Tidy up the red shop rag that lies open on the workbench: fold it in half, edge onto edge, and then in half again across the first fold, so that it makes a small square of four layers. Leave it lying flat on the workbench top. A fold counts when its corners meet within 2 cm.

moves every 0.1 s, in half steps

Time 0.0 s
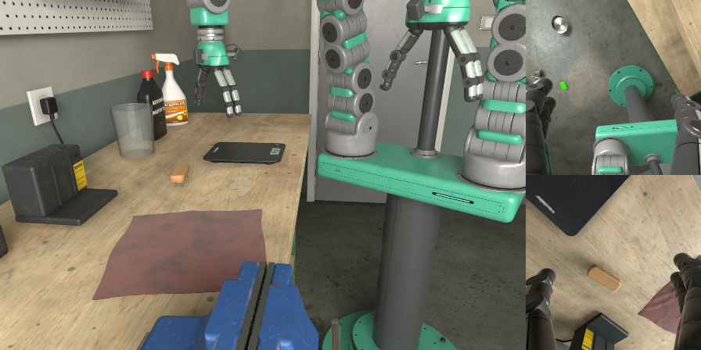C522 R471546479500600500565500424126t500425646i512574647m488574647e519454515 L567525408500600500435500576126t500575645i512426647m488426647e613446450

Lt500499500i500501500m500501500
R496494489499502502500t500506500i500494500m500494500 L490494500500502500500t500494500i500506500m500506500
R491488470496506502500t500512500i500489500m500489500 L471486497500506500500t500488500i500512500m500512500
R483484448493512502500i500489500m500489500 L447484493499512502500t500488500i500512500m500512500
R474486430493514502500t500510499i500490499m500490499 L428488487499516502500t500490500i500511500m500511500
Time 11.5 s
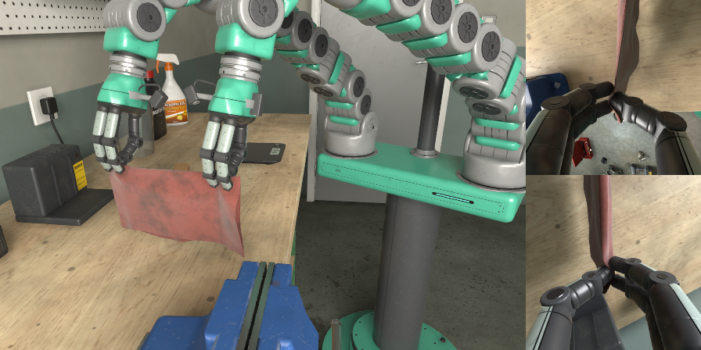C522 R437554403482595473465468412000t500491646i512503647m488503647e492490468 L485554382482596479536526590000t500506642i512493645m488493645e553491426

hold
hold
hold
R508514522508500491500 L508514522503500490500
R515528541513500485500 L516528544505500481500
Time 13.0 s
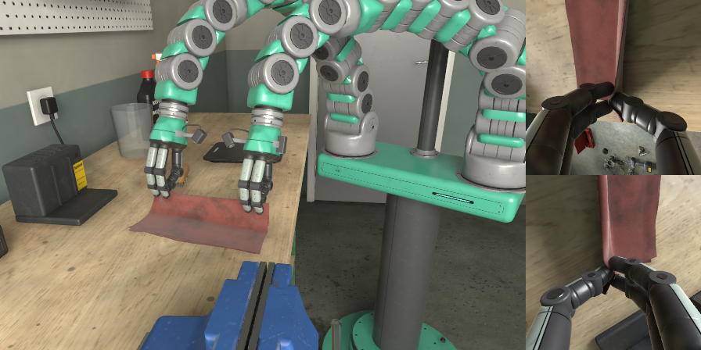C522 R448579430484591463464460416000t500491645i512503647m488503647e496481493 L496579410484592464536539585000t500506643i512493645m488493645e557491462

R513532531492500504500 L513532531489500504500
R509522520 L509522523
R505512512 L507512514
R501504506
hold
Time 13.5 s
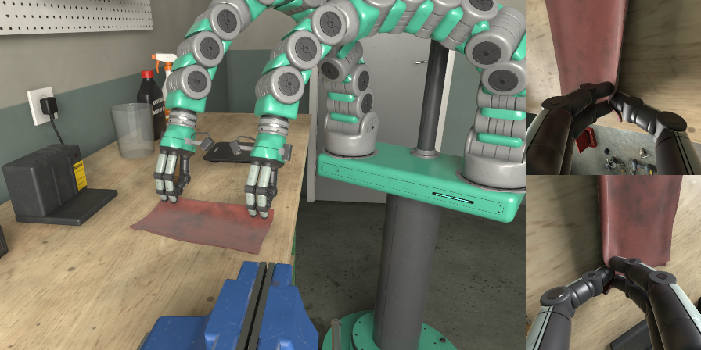C522 R450584434483591461465458417000t500491645i512503647m488503647e496482498 L498583414483590461535543583000t500506643i512493645m488493645e558494472

hold
hold
hold
Rt500507496i500496497m500496497 Lt500500499i500501499m500500499
Rt500495499i500509499m500509499 L500500500t500510502i500491501m500491501
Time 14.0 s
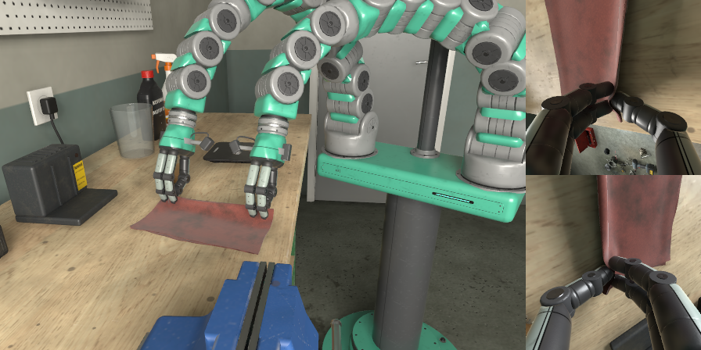C522 R450583434483591461465458417000t500490645i512503647m488503647e496482498 L498583414484591461535542583000t500506643i512493645m488493645e558494472

Rt500485500i500520500m500520500 Lt500519503i500483502m500483502
Rt500482500i500522500m500522500 Lt500519503i500483502m500483502
Rt500486501 Li500488501
Rt500494500m500508500
Ri500503500
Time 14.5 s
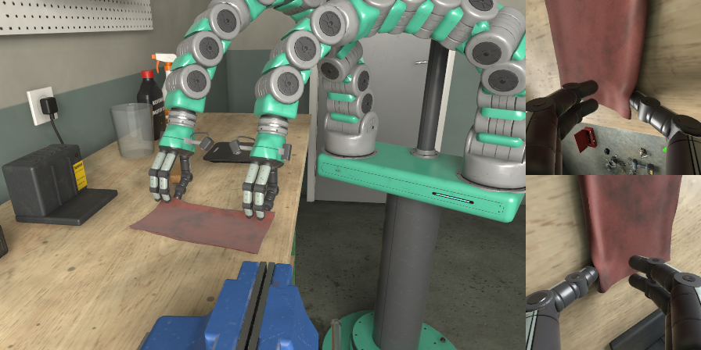C522 R450583434483591461465458417034t500473645i512525646m488525646e496482498 L498583414484591461535542583033t500526645i512475647m488475647e558494472

R500498500 L502498501
R502480507 L502480507
R506456515 L506456515
R505454512501510496500 L510444513503500500500
R505470504502524491500 L513444503507500498500
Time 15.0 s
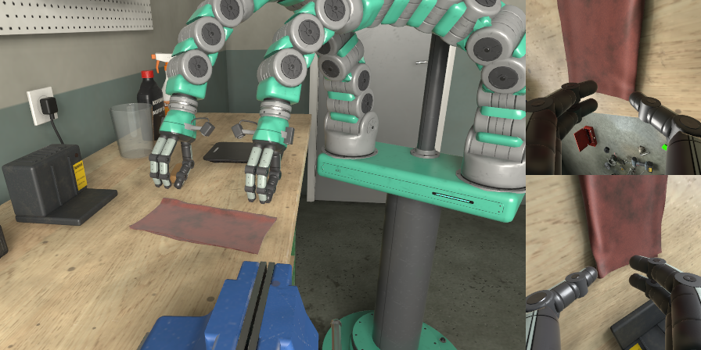C522 R451576436483591462460459418035t500473645i512525646m488525647e499477501 L499575416484591462535541584034t500526646i512475647m488475647e560489474

R501480498503532490500 L523444493509500495500
R500480497504536488500 L538446492509500495500
R500480497504538488500 L548450492509500495500
R499478494504538488500 L552454493509500495500
R498476493503538490500 L556460492511498493500
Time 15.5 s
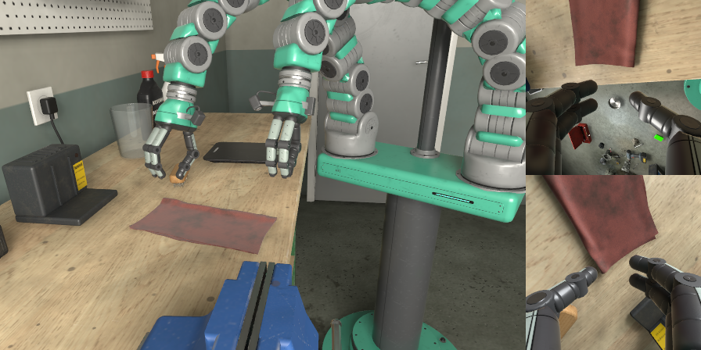C522 R451570436481594471431467436035t500473645i512525646m488525647e504474494 L511561415487595470537533587035t500526646i512475647m488475647e568477470

R498478493503538490500 L556464492511498493500
R496480492503538490500 L557466490509500495500
R498478490503538487500 L560468490509500495500
R496478489502538488500 L564470491511500493500
R496480489504536488500 L564474491511500493500
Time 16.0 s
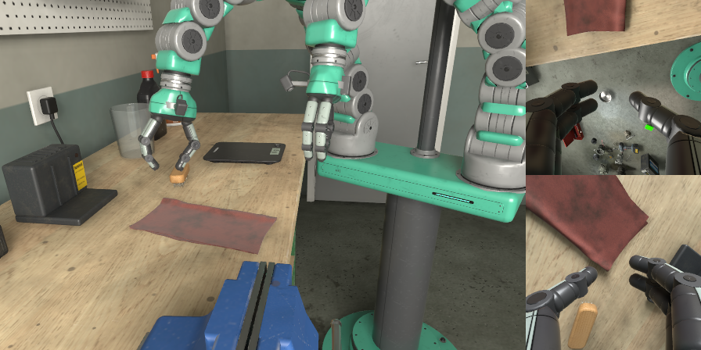C522 R450564433483597480410476463035t500473645i512525646m488525647e506474487 L527553413490597479538523590035t500526646i512475647m488475647e578467467

R494480485503536490500 L566476489511500493500
R494486485504538488500 L564476488509498495500
R493486484503538490500 L564476488509500495500
R491488482502538488500 L566478489511500493500
R492488481502538488500 L567482490511500493500
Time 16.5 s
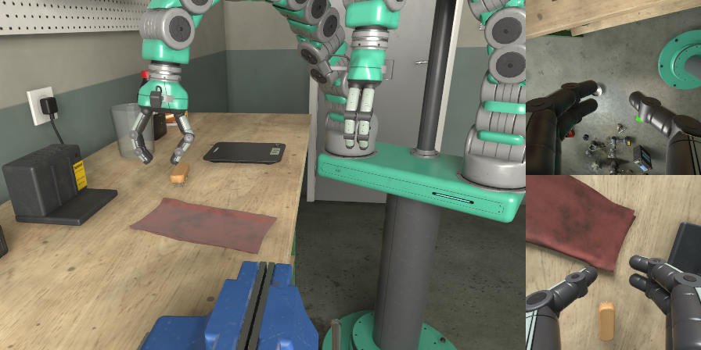C522 R449560430487598488401486492035t500473645i512525646m488525647e502477481 L542547411494599487539515591035t500526646i512475647m488475647e589459463

R492492481503538487500 L567486490511498493500
R492494478503538490500 L569486489511500493500
R492494478503536490500 L567486488511500493500
R491500480502534488500 L563488489509500495500
R492498481502532488500 L559492491509500495500
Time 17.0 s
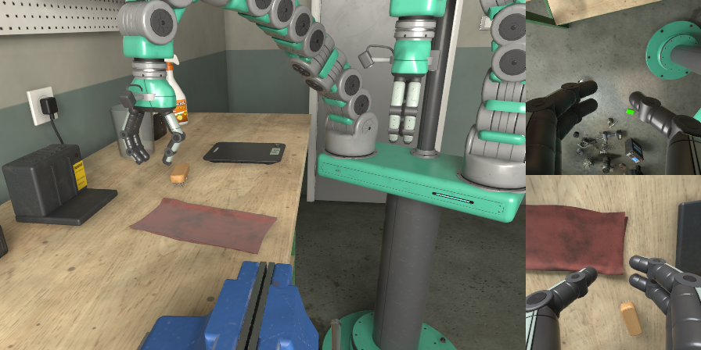C522 R447558424495600495404497528035t500473645i512525646m488525647e493485475 L561544409498600496539504592035t500526646i512475647m488475647e600454458

R493500484502526491500 L546496491507500495500
R493502489502518494500 L533500494505500497500
R497504495500510497500 L518500497
hold
R501498498500500500500
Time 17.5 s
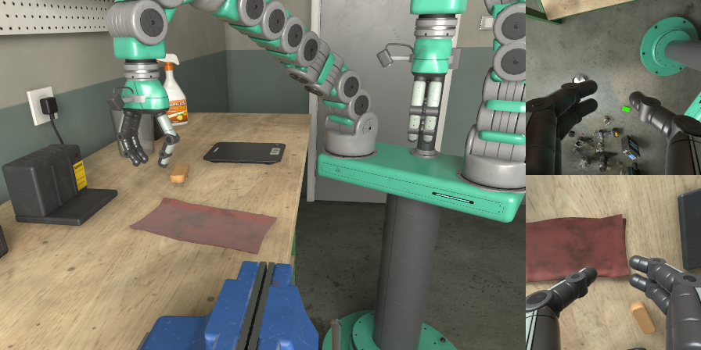C522 R446559422498600496408500539035t500473645i512525646m488525647e488490473 L567543408499600500539500592035t500526646i512475647m488475647e604453455

hold
hold
R499514502
R495534503501498498500
R493554505
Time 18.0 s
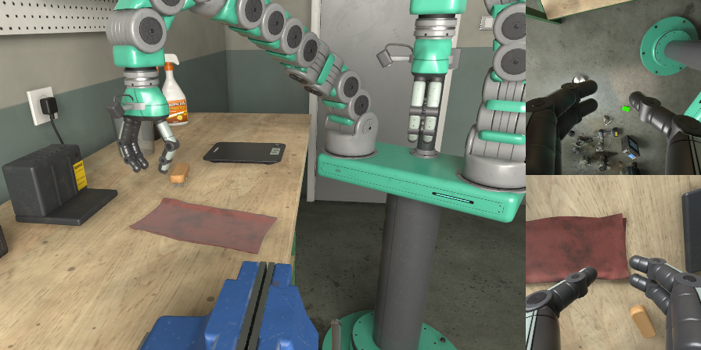C522 R445563423499600497407501538035t500473645i512525646m488525647e487492472 L567543408500600500539500592035t500526646i512475647m488475647e604453455

R493568502503498497500
R496574502504498498500
R496576502504496498500
R497564500
R499556502501498498500
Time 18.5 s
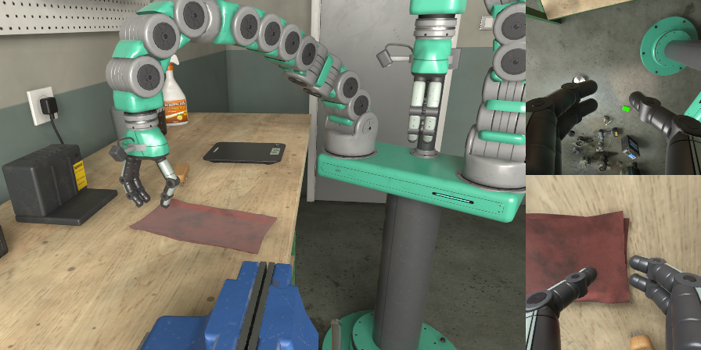C522 R444582423501600499407502536035t500473645i512525646m488525647e485500470 L567543408500600500539500592035t500526646i512475647m488475647e604453455

R502542501
R500530500
R500514500
R500508500
hold
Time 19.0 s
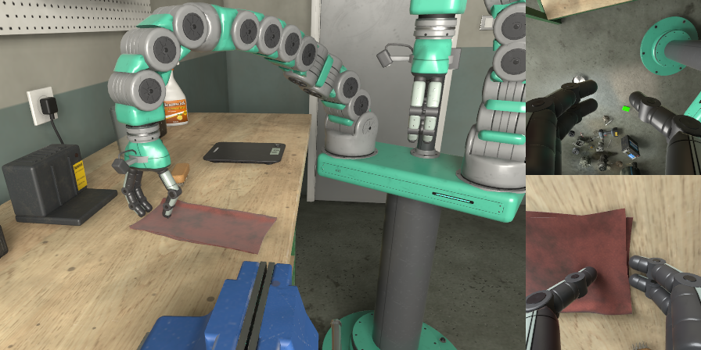C522 R444586423502600500407502536035t500473645i512525646m488525646e484502469 L567543408500600500539500592035t500526646i512475647m488475647e604453455

Rt500500501i500501501
Rt500501501i500500501m500500501
R500510500t500504501i500496501m500496501
Rt500505500
R500512500t500505500i500495500m500495500
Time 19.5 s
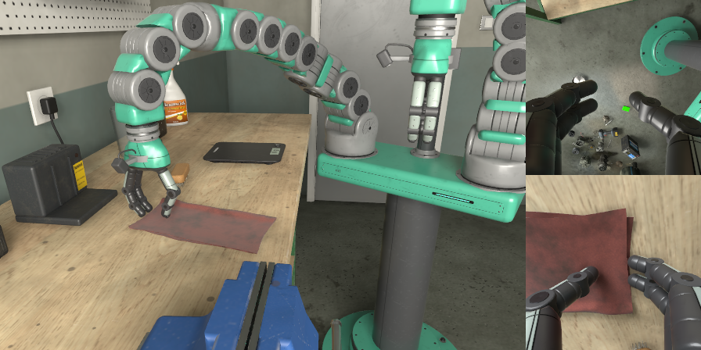C522 R444586423501600499407502536031t500476646i512524647m488524647e484502469 L567543408500600500539500592035t500526646i512475647m488475647e604453455

Rt500506500i500494500m500494500
Rt500505500
Rt500505500i500495500m500494500
Rt500499500i500495500m500495500
Ri500495500m500494500
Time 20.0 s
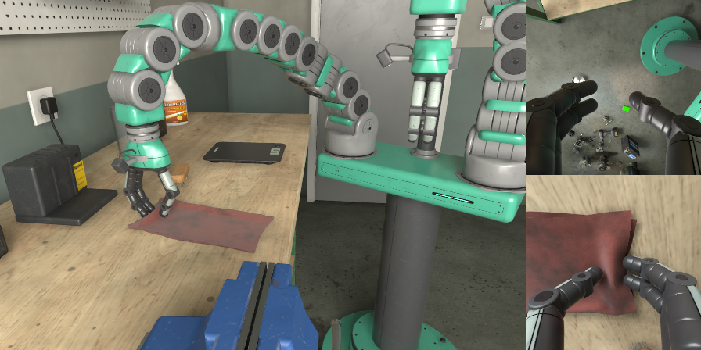C522 R444586423502600499407502536021t500480645i512518647m488518647e484502469 L567543408500600500539500592035t500526646i512475647m488475647e604453455

Rt500498500i500495500
Ri500495500m500495500
Ri500495500m500495500
Ri500495500m500495500
Ri500495500m500495500
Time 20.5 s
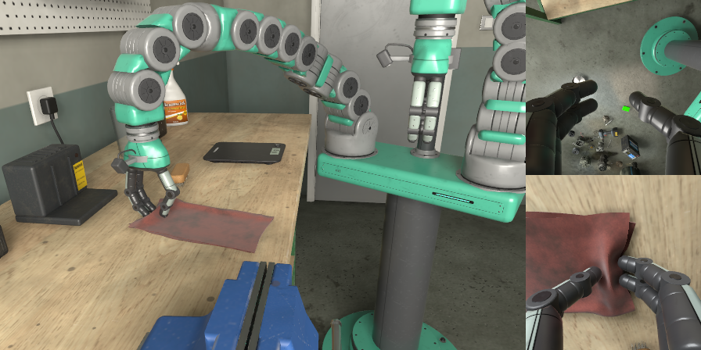C522 R444586423501600499407501536017t500479645i512513647m488513647e484502469 L567543408500600500539500592035t500526646i512475647m488475647e604453455

Ri500495500m500495500
Ri500495500m500495500
Ri500495500m500495500
Ri500495500m500495500
Ri500495500m500495500
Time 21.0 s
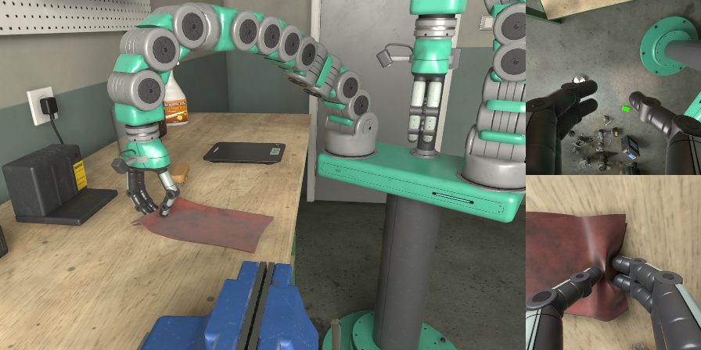C522 R444586423502600499407502536011t500479645i512506646m488507646e484502469 L567543408500600500539500592035t500526646i512475647m488475647e604453455

Ri500495500m500495500
Ri500495500m500495500
Ri500496500m500495500
Rt500501500i500499500m500499500
Rt500505499i500497498m500497498
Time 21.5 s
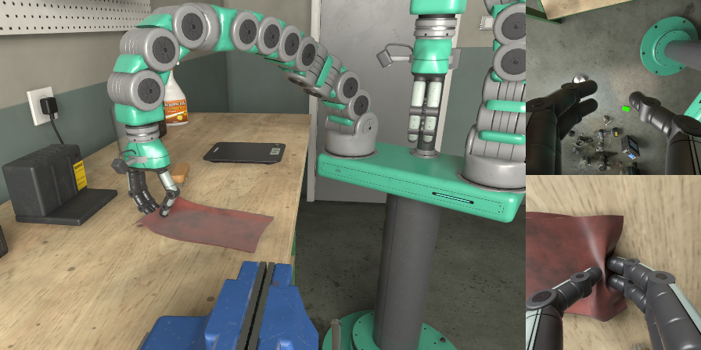C522 R444586423502600499407502536005t500479645i512501646m488502646e484502469 L567543408500600500539500592035t500526646i512475647m488475647e604453455

Rt500509498i500495497m500496497
hold
hold
Rm500497499 L500500500
hold
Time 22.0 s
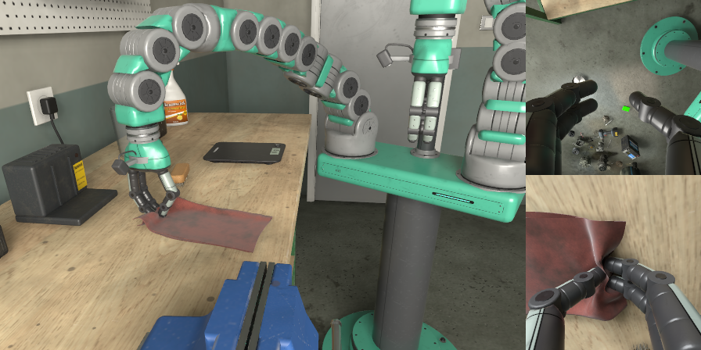C522 R444587423502600499407502536000t500484644i512499645m488500645e484502469 L567543408500600500539500592035t500526646i512475647m488475647e604453455

hold
R501496498
R505482497
R512466495i500497499m500497499
R518452494500500503500t500505499i500496499m500496499
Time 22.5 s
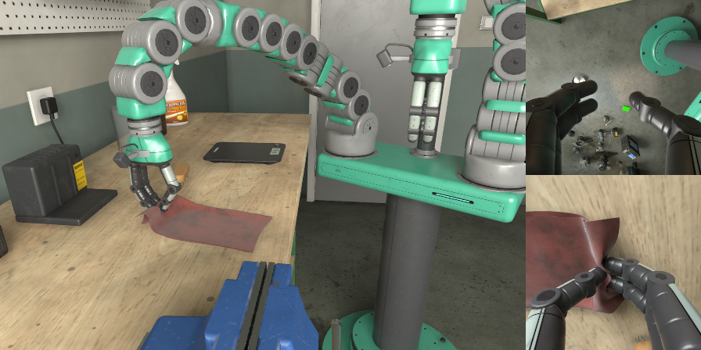C522 R446582422502600500407502536000t500485644i512499645m488500645e485500469 L567543408500600500539500592035t500526646i512475647m488475647e604453455

R524446489e522474502
R533444485
R541450485t500506498i500495498m500495498
R548456482
R552466478
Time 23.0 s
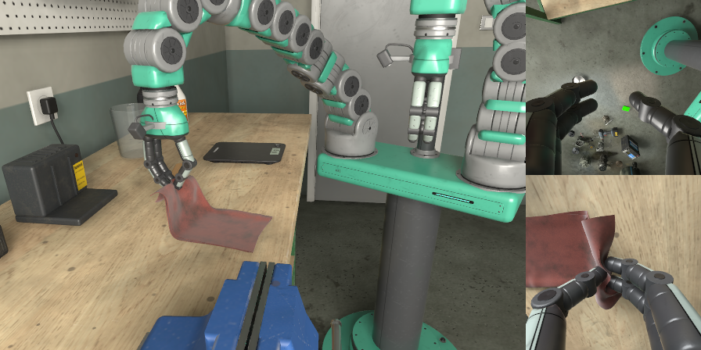C522 R456569418500600499407501536000t500485645i512499645m488499645e493492469 L567543408500600500539500592035t500526646i512475647m488475647e604453455

R556474476502500501500
R552484478
R542488483i500495498
R524494489
hold
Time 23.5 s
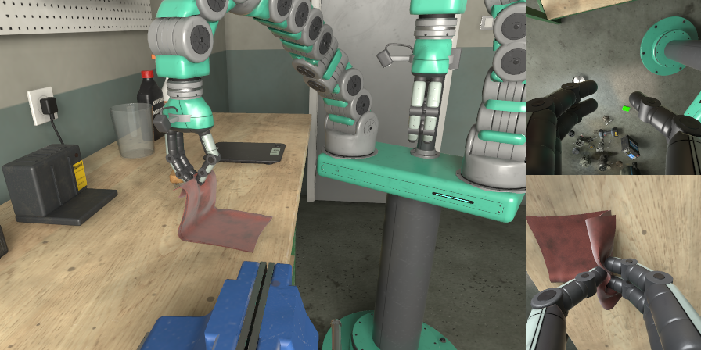C522 R466565414499600500407499536000t500485645i512499646m488499645e502488466 L567543408500600500539500592035t500526646i512475647m488475647e604453455

hold
R500500500
hold
R503500500
R514506493500498500500
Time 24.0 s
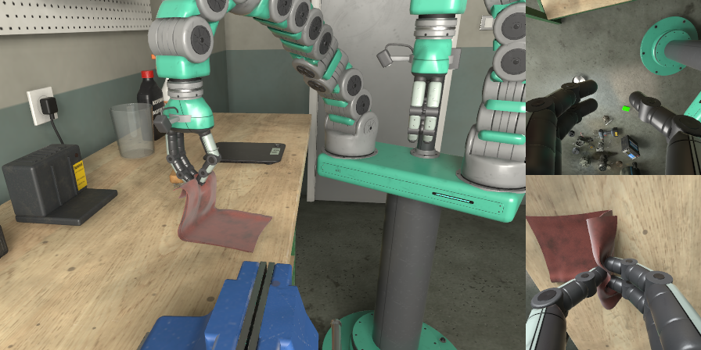C522 R467565414500600500407500536000t500485645i512499646m488499645e502488466 L567543408500600500539500592035t500526646i512475647m488475647e604453455

R530512486
R543522479500496500500
R549532478500496500500
R551542479501494498500
R546544478
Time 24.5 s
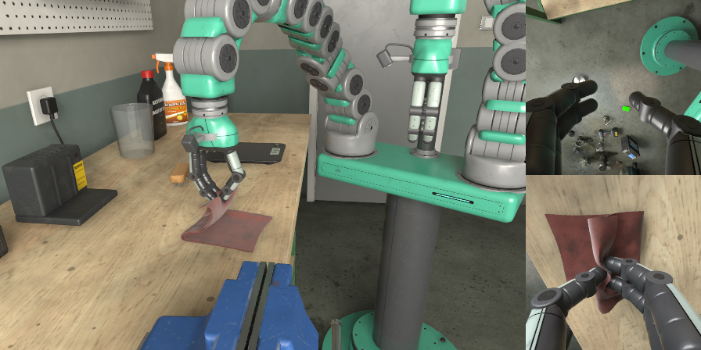C522 R478573409500600500405500532000t500485645i512499646m488499645e510489462 L567543408500600500539500592035t500526646i512475647m488475647e604453455

R536542481500496500500
R529540487500496500500
R522534492
R516526493
R509514495499498502500
